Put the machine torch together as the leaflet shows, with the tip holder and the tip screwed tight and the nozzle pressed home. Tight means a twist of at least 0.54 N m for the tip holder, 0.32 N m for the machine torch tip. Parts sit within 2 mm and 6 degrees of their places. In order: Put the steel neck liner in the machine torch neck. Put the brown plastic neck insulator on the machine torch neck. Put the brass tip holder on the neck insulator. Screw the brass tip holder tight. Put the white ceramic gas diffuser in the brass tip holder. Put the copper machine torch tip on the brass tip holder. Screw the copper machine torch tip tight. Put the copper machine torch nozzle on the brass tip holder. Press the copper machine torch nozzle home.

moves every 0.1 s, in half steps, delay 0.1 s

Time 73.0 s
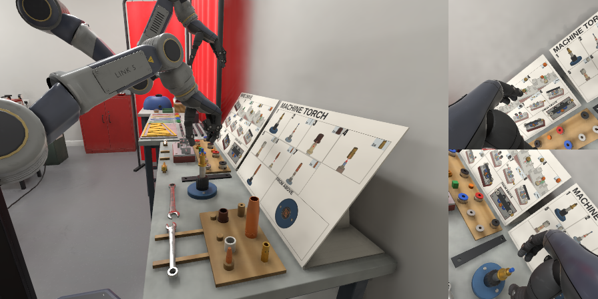C518 R485541390500600500574500567046t515517624i524577625m506577625r490540566l479539560e429521311 L483487452499600501402499478096t515512623i521394624m504394625r487393622l472396602e424504445

R511500471500492500500t500501500i500499500
R516500462500490500500
R519500455500486500500m500499500
R522502447500484500500
R523502441500482500500i500499500e498490468
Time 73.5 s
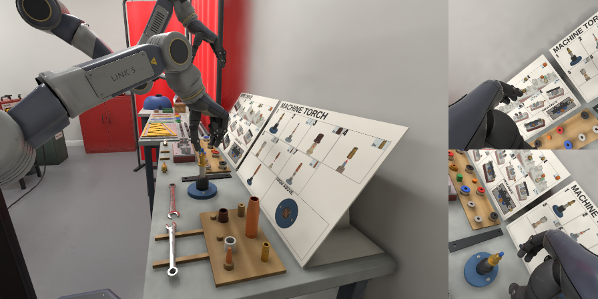C518 R488541382500600500568500573043t515518624i524576625m506576625r490540566l479539560e427521306 L483487452499600501402499478096t515512623i521394624m504394625r487393622l472396602e424504445

R523502439500482500500
R525504437500482500500
R527508436500480500500t500501500
R525518439500480500500
R520534447500480500500t500505500i500497500m500497500r500500499l500500499
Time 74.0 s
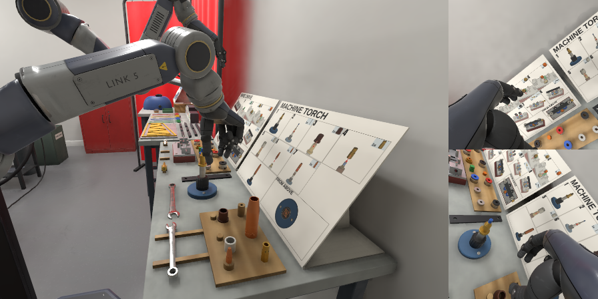C518 R497543364500600500552500585042t515518624i524575625m506575625r490540566l479539560e426519299 L483487452499600501402499478096t515512623i521394624m504394625r487393622l472396602e424504445

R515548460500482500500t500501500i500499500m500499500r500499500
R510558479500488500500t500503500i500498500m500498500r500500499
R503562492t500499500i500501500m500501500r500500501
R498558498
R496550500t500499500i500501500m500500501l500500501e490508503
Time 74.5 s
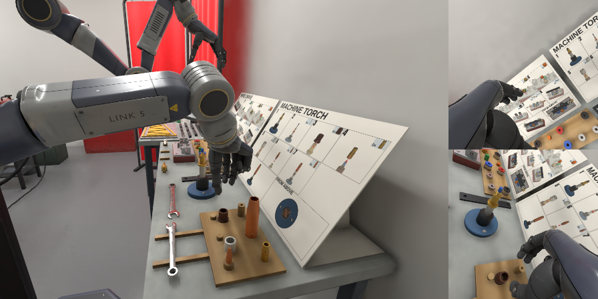C518 R500558356499600500542500591038t515521624i524574625m506574625r490540566l479539559e424520297 L483487452499600501402499478096t515512623i521394624m504394625r487393622l472396602e424504445

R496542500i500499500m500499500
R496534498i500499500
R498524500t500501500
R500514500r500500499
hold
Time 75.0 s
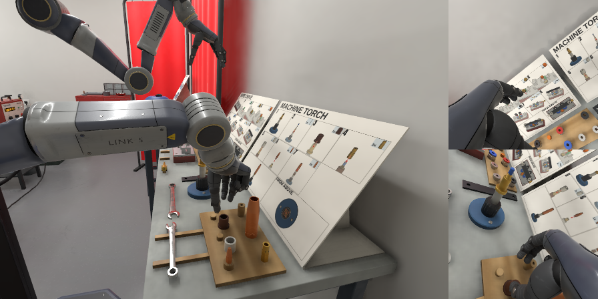C518 R500567356499600500543500590038t515520624i524573625m506573625r490540567l479539560e422522299 L483487452499600501402499478096t515512623i521394624m504394625r487393622l472396602e424504445

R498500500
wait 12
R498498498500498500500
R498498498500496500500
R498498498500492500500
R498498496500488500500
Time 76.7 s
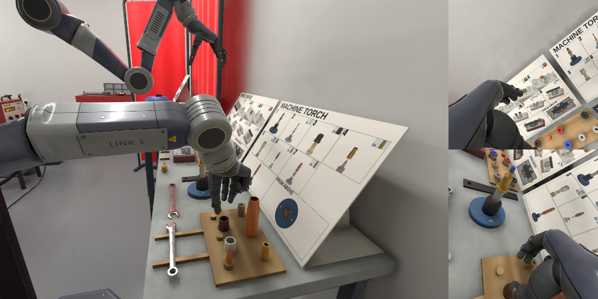C518 R500568356499600500541500591037t515521624i524573625m506573625r490540566l479539560e422522299 L483487452499600501402499478096t515512623i521394624m504394625r487393622l472396602e424504445

R499498494500484500500
R500498496500482500500
R499498494500478500500
R497498492500476500500
R497496490500474500500
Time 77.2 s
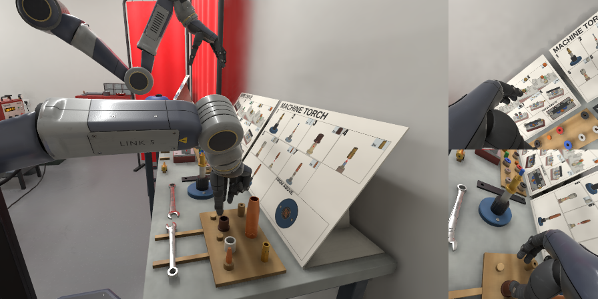C518 R500568355499600500529500596037t515521624i524573625m506573625r490540566l479539560e426519298 L483487452499600501402499478096t515512623i521394624m504394625r487393622l472396602e424504445

R497496490500472500500
R499496490500470500500
R499498492500468500500
R499496492500468500500
R499496490500468500500
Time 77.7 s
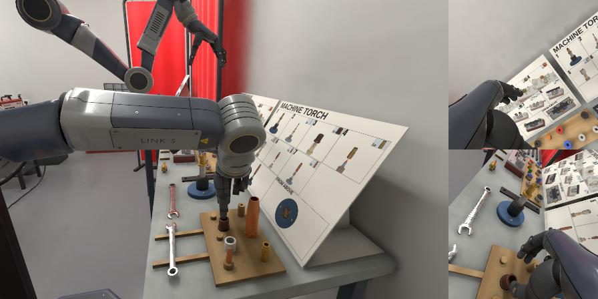C518 R500568352500600500499500600037t515521624i524573625m506573625r490540566l479539560e433514298 L483487452499600501402499478096t515512623i521394624m504394625r487393622l472396602e424504445

R497498490500468500500
R495498491500470500500
R497498490500474500500e529474507
R497500492500478500500
R497502492500488500500
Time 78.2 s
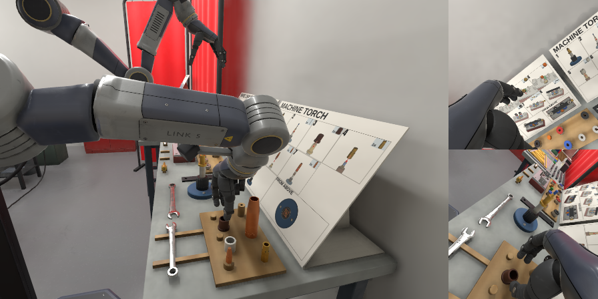C518 R500567349500600500470500596037t515521624i524573625m506573625r490540566l479539560e441508300 L483487452499600501402499478096t515512623i521394624m504394625r487393622l472396602e424504445

R498502496500496500500
R496504498
R496504498
R498506498
R498504500
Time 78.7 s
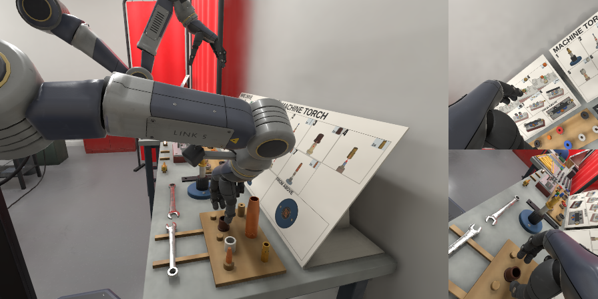C518 R500569348500600500465500594037t515521624i524573625m506573625r490540566l479539560e442507300 L483487452499600501402499478096t515512623i521394624m504394625r487393622l472396602e424504445

hold
R496500500
hold
hold
R498498500
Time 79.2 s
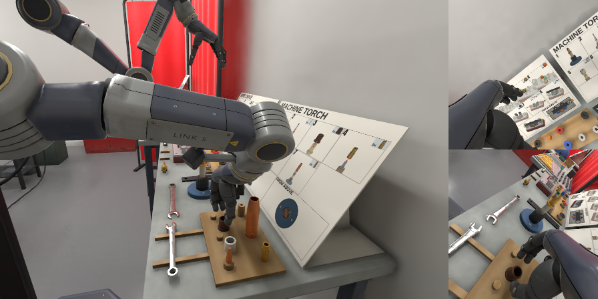C518 R500569348500600500465500594037t515521624i524573625m506573625r490540566l479539560e442507301 L483487452499600501402499478096t515512623i521394624m504394625r487393622l472396602e424504445

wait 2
R498500500
R498504500
R498506500
R498508500
R498508502
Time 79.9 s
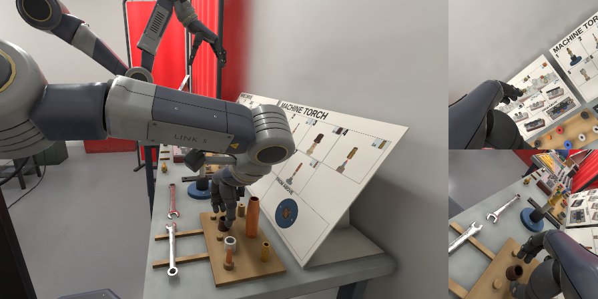C518 R500571348500600500465500594037t515521624i524573625m506573625r490540566l479539560e442507301 L483487452499600501402499478096t515512623i521394624m504394625r487393622l472396602e424504445

R498508502
R498510502
R498510502
R498506500
R498504498
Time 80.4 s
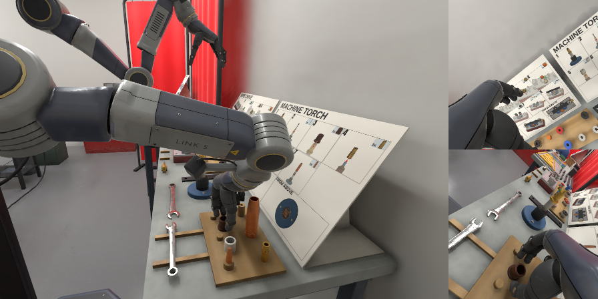C518 R501574348500600500465500594037t515521624i524573625m506573625r490540566l479539560e443507303 L483487452499600501402499478096t515512623i521394624m504394625r487393622l472396602e424504445

R496502500
hold
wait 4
R498496500
hold
hold
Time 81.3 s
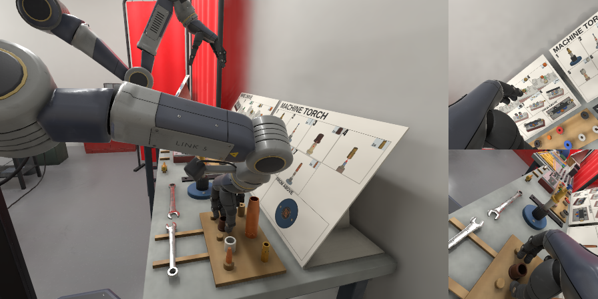C518 R501574348500600500465500594037t515521624i524573625m506573625r490540566l479539560e443508303 L483487452499600501402499478096t515512623i521394624m504394625r487393622l472396602e424504445

hold
Rt500504500i500495500m500495500
hold
Rt500504500i500495500m500495500
Rt500503500i500495500m500495500
Rt500503500i500495500m500495500
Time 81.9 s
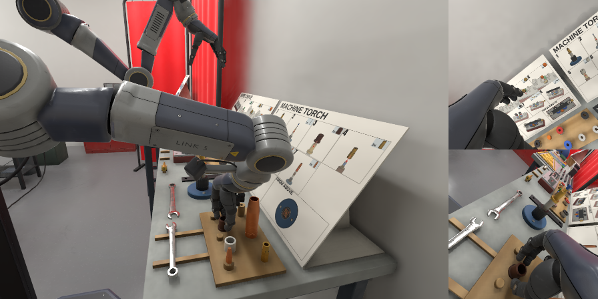C518 R501574348500600500465500594028t515525624i524568625m506568625r490540566l479539560e443508303 L483487452499600501402499478096t515512623i521394624m504394625r487393622l472396602e424504445

Rt500503500i500494500m500495500
Rt500504500i500494500m500495500
Rt500504500i500494500m500495500
Rt500501500i500494500m500495500
Rt500503499i499498499m500498499l500500499
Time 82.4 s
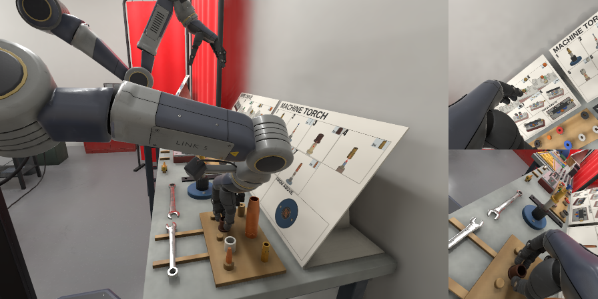C518 R501574348500600500465500594018t515528624i524560626m506561626r490540566l479539560e443508303 L483487452499600501402499478096t515512623i521394624m504394625r487393622l472396602e424504445

Rt500509498i499497498m500497498r500500498l500501498
Rt501515496i499496498m500496497r500500497l501500497
Ri499495498r500500497l501501497
Ri499493498m500494498r500500497
Rr500500497l501500498
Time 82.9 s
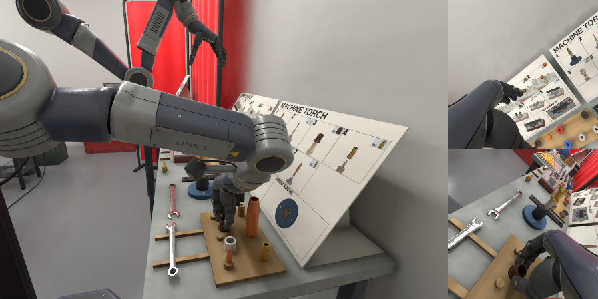C518 R501574348500600500465500594015t516530624i524560625m507560625r490540563l479540557e443508303 L483487452499600501402499478096t515512623i521394624m504394625r487393622l472396602e424504445

Rr500500497l500500498
Rr500500497l500500498
hold
Rr500501497l500501498
hold
hold
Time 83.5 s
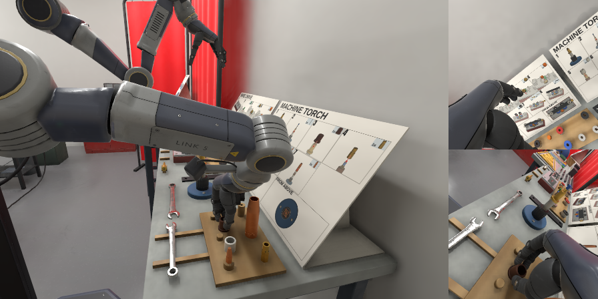C518 R501574348500600500465500594015t516530624i524559625m507560625r490540558l479540553e443508303 L483487452499600501402499478096t515512623i521394624m504394625r487393622l472396602e424504445

R496496500m499493497r499501499l500501499
R496492500
R496488500
R496484500r500502499l500500499
R496480500
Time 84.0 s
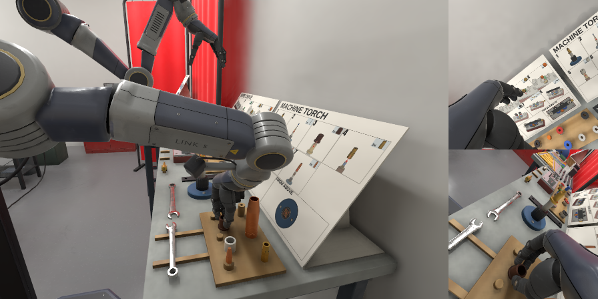C518 R501573348500600500465500594015t516530624i524559625m506560625r490541557l478542552e443508302 L483487452499600501402499478096t515512623i521394624m504394625r487393622l472396602e424504445

R496476500
R494472503
R494468503
R494464503
R496462502
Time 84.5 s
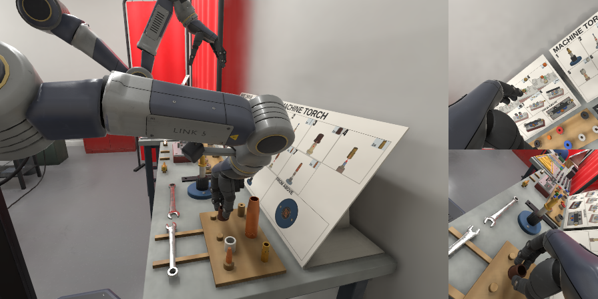C518 R500566349500600500465500594015t516530624i524559625m506560625r490543556l478542551e442507300 L483487452499600501402499478096t515512623i521394624m504394625r487393622l472396602e424504445

R494462503500502500500
R494460503500506500500e500492486
R496456500500516500500
R498452500500526500500
R495452507500530500500
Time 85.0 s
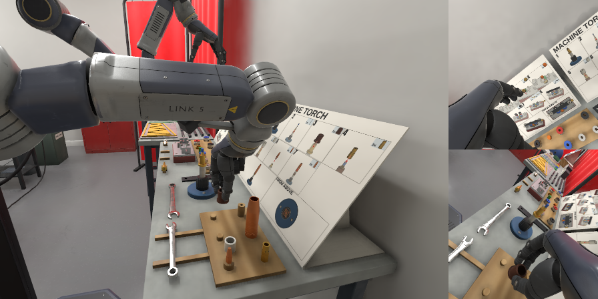C518 R499555349500600500471500596015t516530624i524559625m506560625r490543556l478542551e441507296 L483487452499600501402499478096t515512623i521394624m504394625r487393622l472396602e424504445

R491454513500530500500
R488456522500530500500
R487460530500532500500
R486466538500532500500
R485472544500532500500
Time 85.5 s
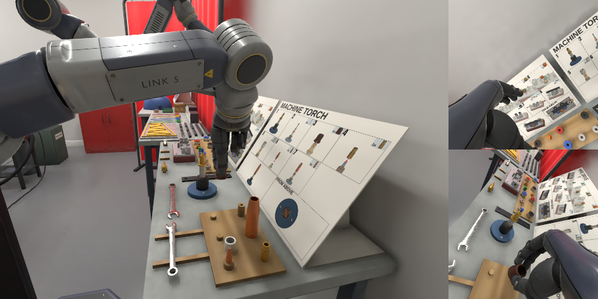C518 R498543354500600499500501600015t516530624i524559625m506560625r490543556l478542551e436510294 L483487452499600501402499478096t515512623i521394624m504394625r487393622l472396602e424504445

R482480549500532500500e491510507
R480486549500532500500
R479488547500532500500
R480490549500532500500
R482490549502532500500
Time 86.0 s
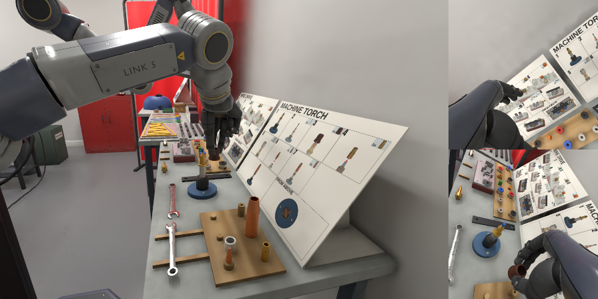C518 R494538366500600499530501595015t516530624i524559625m506560625r490543556l478542551e432514296 L483487452499600501402499478096t515512623i521394624m504394625r487393622l472396602e424504445

R481490547502530500500
R481490543500528500500
R483492540500528500500
R485492540500528500500
R484492538500526500500
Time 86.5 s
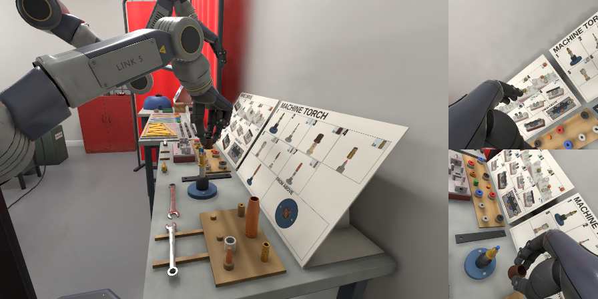C518 R490536378499600500554500584015t516530624i524559625m506560625r490543556l478542551e431517302 L483487452499600501402499478096t515512623i521394624m504394625r487393622l472396602e424504445

R484494538500524498500e513498521
R486498536500522498500
R488500532500518500500
R487504528500512500500
R490510519500506500500
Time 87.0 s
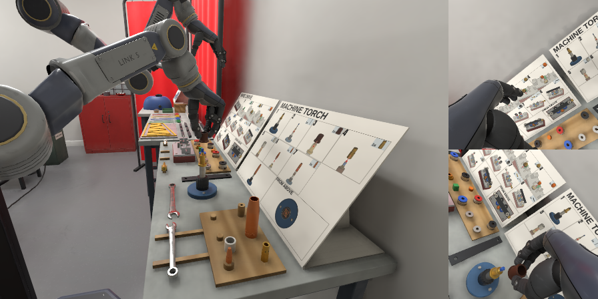C518 R486535389500600500573500569015t516530624i524559625m506560625r490543556l478542551e434518308 L483487452499600501402499478096t515512623i521394624m504394625r487393622l472396602e424504445

R493516511
R497516504
R498514500
R498510498
R498506498
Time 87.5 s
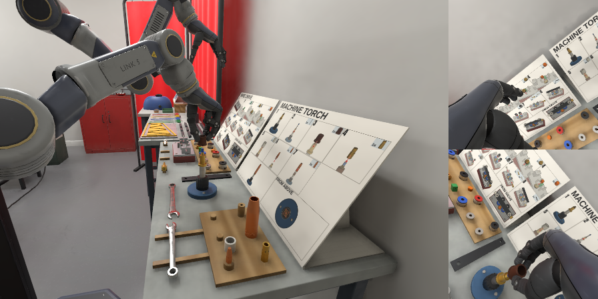C518 R485539392499600500574501567015t516530624i524559625m506560625r490543556l478542551e433519310 L483487452499600501402499478096t515512623i521394624m504394625r487393622l472396602e424504445

hold
hold
hold
R498502498
R498506498
R498508498
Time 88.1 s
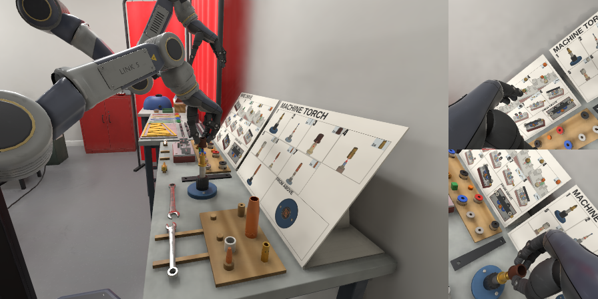C518 R485540392500600500574500567015t516530624i524559625m506560625r490543556l478542551e432519310 L483487452499600501402499478096t515512623i521394624m504394625r487393622l472396602e424504445

R498510498
R498510498
R498510498
R498510498
R496510498
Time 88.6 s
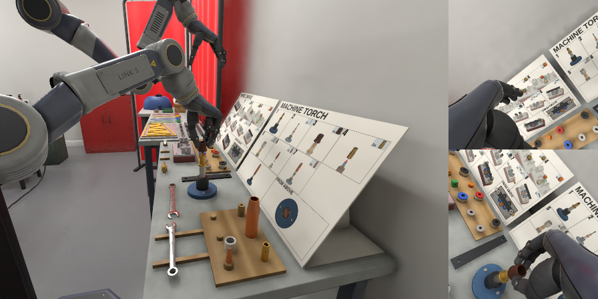C518 R485543392500600500574500567015t516530624i524559625m506560625r490543556l478542551e430521310 L483487452499600501402499478096t515512623i521394624m504394625r487393622l472396602e424504445

R496510500
R498508500
hold
R498502498
R498502498
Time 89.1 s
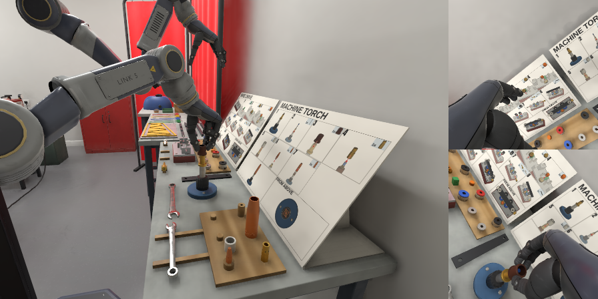C518 R485546392499600500574501567015t516530624i524559625m506560625r490543556l478542551e429521310 L483487452499600501402499478096t515512623i521394624m504394625r487393622l472396602e424504445

R498502500
R498504500
hold
R498504498
R498506498
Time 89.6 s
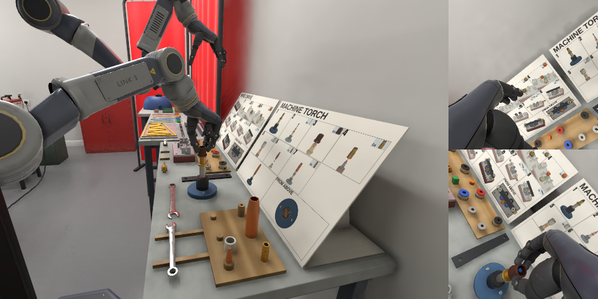C518 R485547392500600500574500567015t516530624i524559625m506560625r490543556l478542551e428522310 L483487452499600501402499478096t515512623i521394624m504394625r487393622l472396602e424504445

R498508498
R498508498
R498508498
R498508498
R498508500
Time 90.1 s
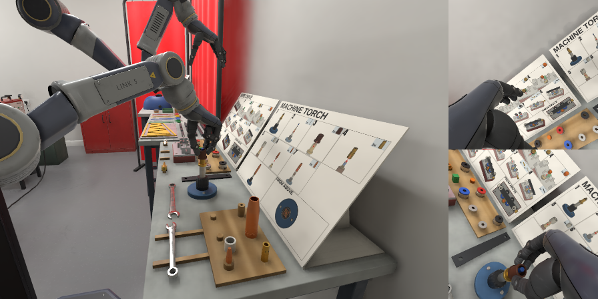C518 R485549392500600500574500567015t516530624i524559625m506560625r490543556l478542551e427522310 L483487452499600501402499478096t515512623i521394624m504394625r487393622l472396602e424504445

R498508500
R498508500
hold
R498502498
hold
